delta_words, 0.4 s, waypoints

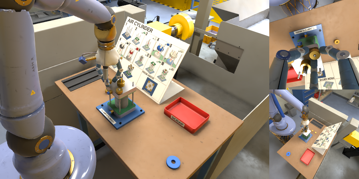R -91 481 638, 0 100 0, 8 0 100, 28, tips 0 -22 146, 19 11 147, -19 11 146. Base. Camera 646, 2 64 77, 100 -3 0

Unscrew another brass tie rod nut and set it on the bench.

R close 15t500532481i461477468m538478469 B500500500
